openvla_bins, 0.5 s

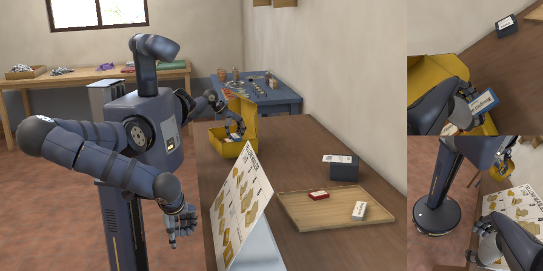R -74 276 1124, 6 95 30, 15 -31 94, 42, tips 15 18 124, 21 75 126, 4 75 125, -12 75 121, -28 78 109. L 153 1 1985, 8 97 24, -98 11 -13, 34, tips 15 -19 124, 21 -69 125, 4 -69 125, -13 -68 122, -28 -65 109. Base. Camera 1517, -6 -95 -31

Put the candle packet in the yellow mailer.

128 128 128 128 128 128 111 128 128 128 128 128 128 128 128 128 128 128 128 128 128 128 115 104 209 135 119 127 52 128 128 128 128 128 128 128 128 128 128 128 128 128 128 128 128 128 128
